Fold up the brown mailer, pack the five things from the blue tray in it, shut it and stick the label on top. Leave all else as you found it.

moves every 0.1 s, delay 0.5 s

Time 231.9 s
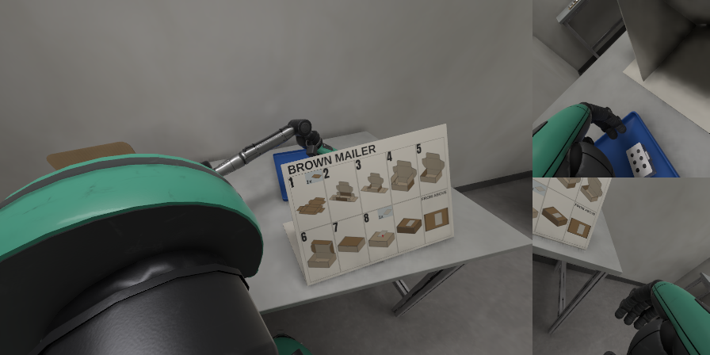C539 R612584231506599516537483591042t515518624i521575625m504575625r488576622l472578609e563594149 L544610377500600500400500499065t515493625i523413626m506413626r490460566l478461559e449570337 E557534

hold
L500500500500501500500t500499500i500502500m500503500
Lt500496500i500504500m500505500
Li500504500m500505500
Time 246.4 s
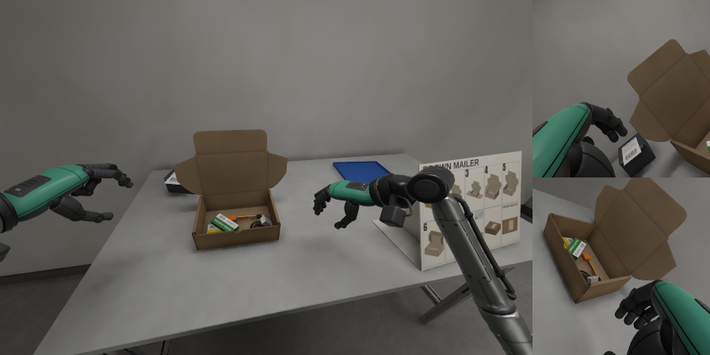C534 R543586332487599512430483569042t515518624i521575625m504575625r488576622l472578609e599595255 L423564321515582555479557421056t515489625i523418625m506418625r490460566l478461560e388581206 E490526

Lt500509501i500489501m499493501r500504509l501500502
Lt500517500i498485501m499485501r498491538l501501522
Lt500519498i498481498m498480500r497457554l498480545
Lt500515498m498483499r497439543l491445542
Li499492498r499447517l492439520
Lr501474502l496461500
Lr500487498l501485495
R501500500 L502500501t500498500i500507501m500503500r500498498l501510503
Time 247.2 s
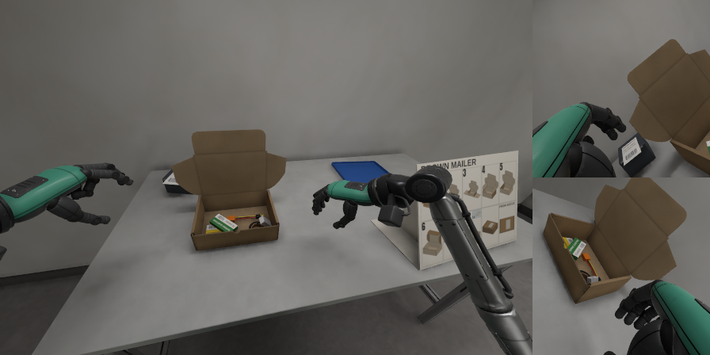C534 R542586332487599512430483569042t515518624i521575625m504575625r488576622l472578609e598595255 L423564321515582555479557421074t515498625i523407627m506411626r490463580l479463566e388581206 E490526

R509500501 L513503506497498500500t500493501i500512501m500508500r500506499l500510504
R519500503 L526507512494495500500t500488501i500512501m500512500r500510499l500511503
R523500504 L539511517491493500500t500484501i500512500m500512500r500512500l500502500e495496542
R522500504 L546514520490492500500t500486500i500512500m500512500r500512500l500500499e507507557
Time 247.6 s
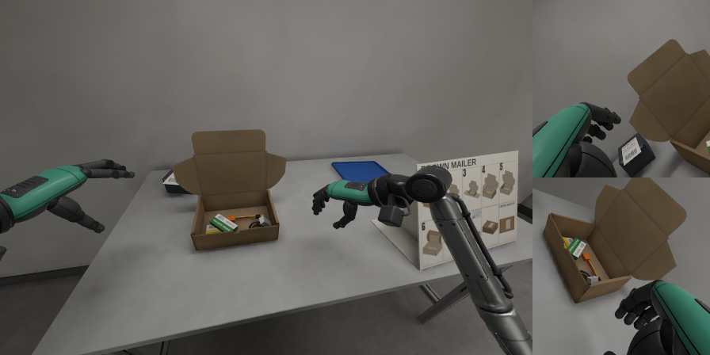C534 R542586332487599512430483569042t515518624i521575625m504575625r488576622l472578609e598595255 L423564321515582555479557421096t515512623i521394624m504394625r487403623l471408608e388581206 E490526

R514499502 L550514521490491500500t500487500i500511500m500512500r500512500l499497498e521515566
L551513521490491500500t500494500i500505500m500510500r500505500l499496498e532517568
L551511522490492500500t500495500i500503500m500505500r500505500l499496498e540513566
R500500500 L551511523489492500500t500498500m500499500l499499498
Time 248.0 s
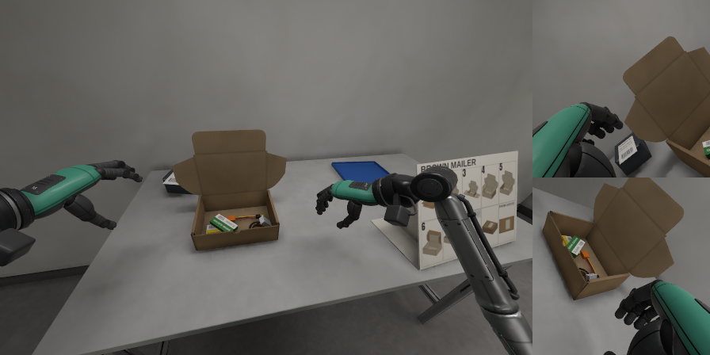C534 R546586333487598512430483569042t515518624i521575625m504575625r488576622l472578609e600595254 L428566324513584552482554418087t515505624i521405625m504402625r488403622l473414610e386579211 E490526

L550511523489492500500t500492500i500505500m500501500r500502500l499500498
L550512522489492501500t500499500i500501500m500501500l499497498
L550512521490492501500t500495500i500503500m500503500l500499499
L550513520490492500500t500503500i500498500
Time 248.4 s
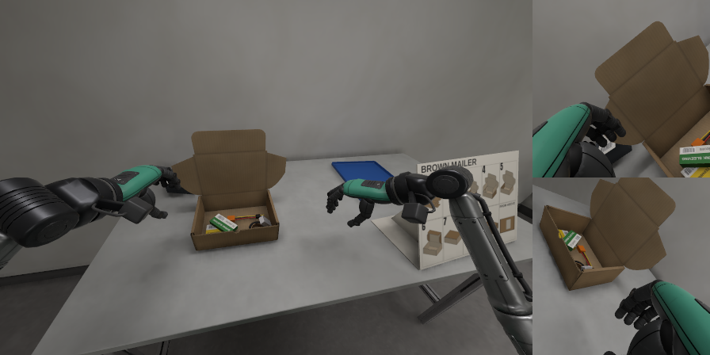C534 R552586334487598512430483569042t515518624i521575625m504575625r488576622l472578609e601594252 L448572332507591540493540409057t515489624i521418625m504417625r488417622l473418611e393583237 E490526

L550514520490492500500t500502500m500501500l500502500e542479534
L550515521489492500500e534467534
L546516522490491500500e533463530
L542519521491492500500e538472521
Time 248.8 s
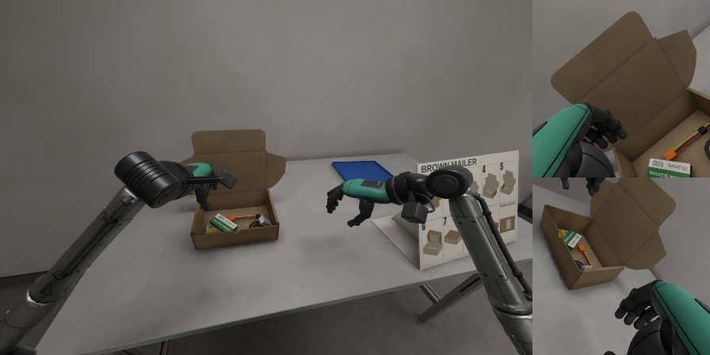C534 R552586334487599512430483569042t515518624i521575625m504575625r488576622l472578609e601594253 L469578341503597525505524403049t515484624i521421625m504418625r488419622l473417609e413585261 E490526

L527523514494495499500
L512527505
L501521500
hold
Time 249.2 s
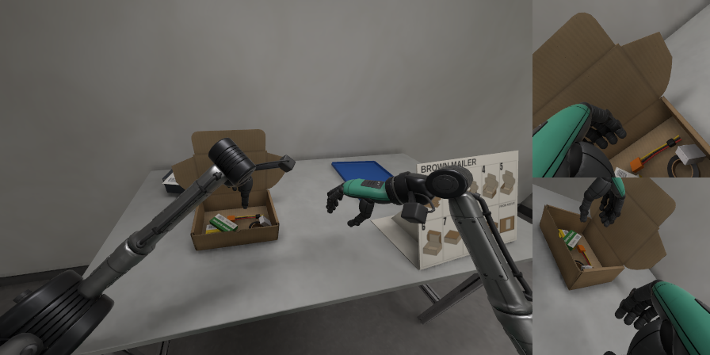C534 R552586334487599512430483569042t515518624i521575625m504575625r488576622l472578609e601594253 L490584350500600509517509402051t515486624i521420625m504420625r488419622l473417609e431576276 E490526

hold
hold
L501511500
L501521499
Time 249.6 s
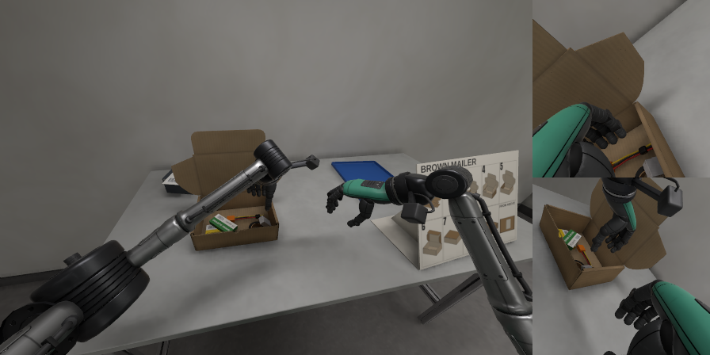C534 R552586334487599512430483569042t515518624i521575625m504575625r488576622l472578609e600594252 L501592355499600499525500403052t515486624i521420625m504420625r488419622l472417609e442570281 E490526

L501527499
L501526500
L500524500
L500520499
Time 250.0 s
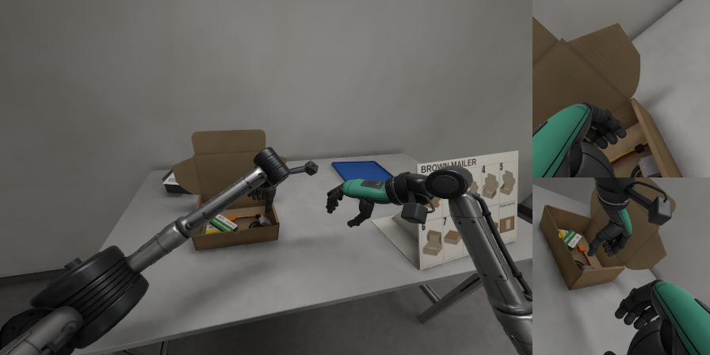C534 R552586334487599512430483569042t515518624i521575625m504575625r488576622l472578609e601594253 L502596355500600500524500403052t515486624i521420625m504420625r488419622l472417609e442572281 E490526

L500518499
L500516500
L500510500
hold
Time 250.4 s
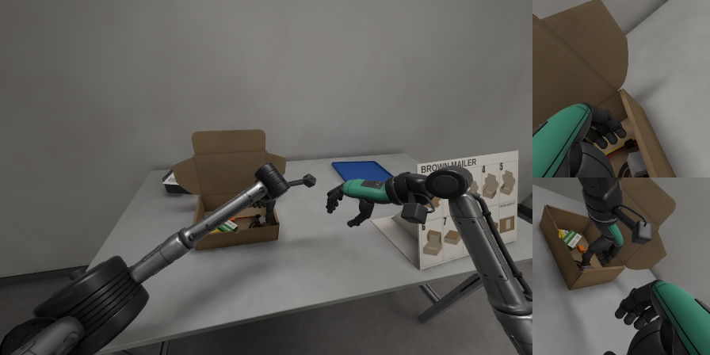C534 R552586334487599512430483569042t515518624i521575625m504575625r488576622l472578609e601594253 L502606355500600500524500403052t515486624i521420625m504420625r488419622l472417609e443576278 E490526

hold
hold
hold
L499500500
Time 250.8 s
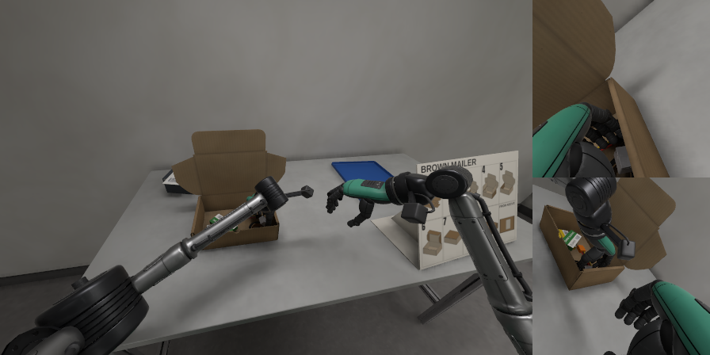C534 R552586334487599512430483569042t515518624i521575625m504575625r488576622l472578609e601594253 L502614355500600500524500403052t515486624i521420625m504420625r488419622l472417609e443579277 E490526

hold
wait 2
Lt500495500i500505500m500505500r500505500l500506500
hold
Li500505500m500505500r500505500l500506500
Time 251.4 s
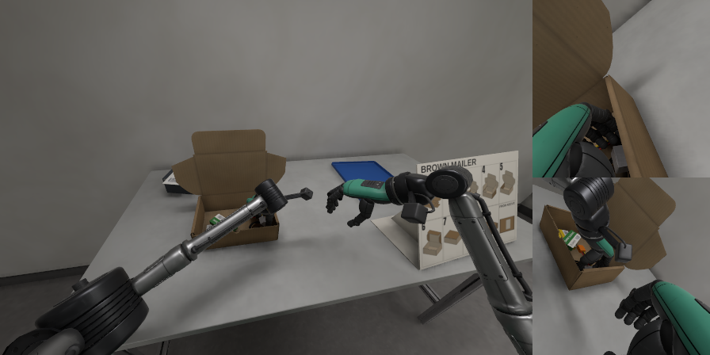C534 R552586334487599512430483569042t515518624i521575625m504575625r488576622l472578609e601594253 L502615355500600500524500403052t515486624i521420625m504420625r488419622l472417609e442579276 E490526

Lt500496500i500505500m500505500r500505500l500506500
Lt500496500i500505500m500505500r500505500l500506500
Li500505500m500505500r500505500l500505500
Lt500496500i500505500m500505500r500505500l500505500
Lt500496500i500505500m500505500r500505500l500505500
Lt500496500i500505500m500505500r500505500l500505500
